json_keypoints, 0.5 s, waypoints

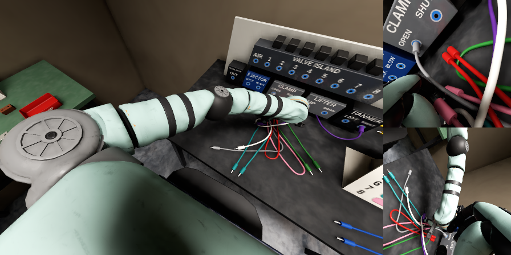R 362 -272 292, 34 -9 -94, 25 97 0, 13, tips 14 22 90, 14 58 91, 5 36 62. L 552 -68 0, -15 17 -97, -95 -31 9, 0, tips 14 -30 90, 16 -44 92, 5 -36 62. Base. Head 30 56. Camera 97 33 539, 41 28 -87, 50 -87 -5
{"right": {"points": [321.8, -262.0, 404.4, 357.9, -288.2, 291.7, 366.1, -256.2, 291.8], "thumb": [13.8, 21.5, 90.2], "index": [14.1, 57.8, 91.4], "middle": [5.1, 36.5, 62.4]}, "left": {"points": [570.5, -88.2, 116.8, 543.0, -71.3, 0.8, 561.9, -65.2, -1.1], "thumb": [14.4, -29.8, 90.4], "index": [15.8, -44.1, 92.0], "middle": [5.4, -36.2, 62.3]}, "base": [0.0, 0.0, 0.000], "head": [0.522, 0.977]}

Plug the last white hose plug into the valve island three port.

{"right": {"points": [322.5, -262.1, 404.1, 358.6, -288.1, 291.5, 366.8, -256.4, 291.5], "thumb": [14.1, 22.0, 89.7], "index": [13.7, 57.7, 91.5], "middle": [5.5, 36.4, 62.0]}, "left": {"points": [571.0, -87.4, 114.5, 543.4, -70.3, -1.5, 562.4, -64.1, -3.4], "thumb": [16.6, -43.7, 82.3], "index": [19.1, -29.8, 82.0], "middle": [5.4, -36.2, 59.4]}, "base": [0.0, 0.3, 0.000]}
